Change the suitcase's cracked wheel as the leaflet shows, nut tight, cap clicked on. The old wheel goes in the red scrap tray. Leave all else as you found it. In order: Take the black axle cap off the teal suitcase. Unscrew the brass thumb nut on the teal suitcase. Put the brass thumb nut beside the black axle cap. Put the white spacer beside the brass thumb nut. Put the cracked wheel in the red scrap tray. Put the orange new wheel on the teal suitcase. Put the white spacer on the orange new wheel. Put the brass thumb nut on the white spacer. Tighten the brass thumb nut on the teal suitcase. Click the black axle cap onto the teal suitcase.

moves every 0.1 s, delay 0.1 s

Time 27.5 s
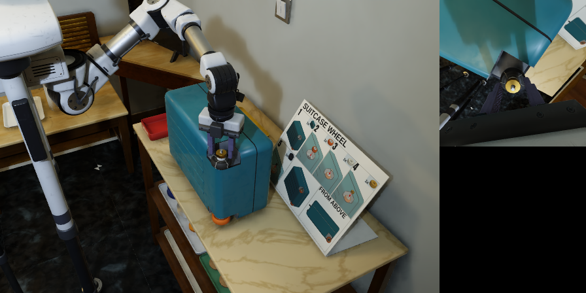C538 R503684472500600500585500447044e460612551

R500500500500565500500
R500500499500565500500
R500501499500565500500
R500501499500565500500
R500500499500565500500
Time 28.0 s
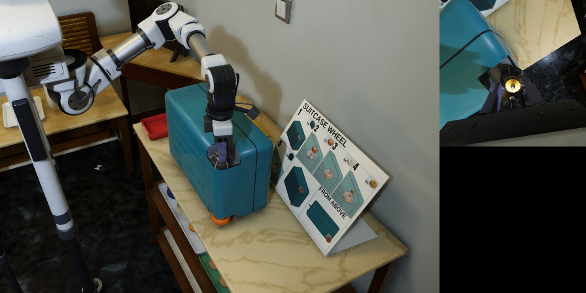C538 R503684472500600500490500401044e464624554

R500500500500565499500
R500500500500565499500
R501500500501565500500
R501500500501565500500
R500500500500565500500
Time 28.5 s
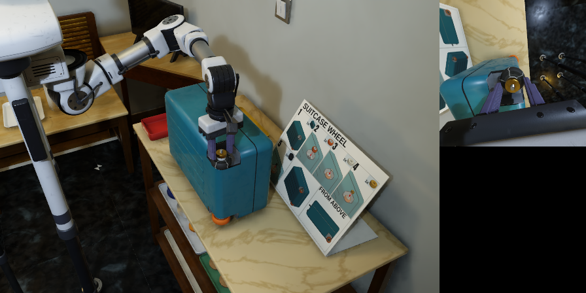C538 R503684472501600500406501466044e467633555

R499500500500552500500
R500500500500528500500
hold
R500500500500501500500
hold
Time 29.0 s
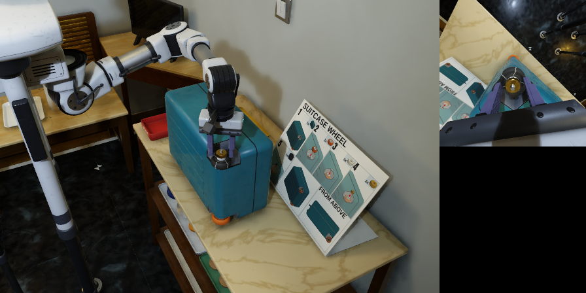C538 R503684472501600499401501513044e468636555

hold
hold
R500500500500500500493
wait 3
R500500500500500500493
hold
R500500500500500500493
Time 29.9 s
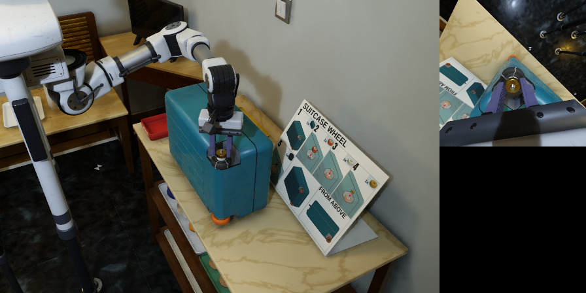C538 R503684472501600499401501513030e468636555

hold
hold
hold
R500501500500500500493
R500501500500500500504
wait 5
R500500500500487500500
R500500500500463500500
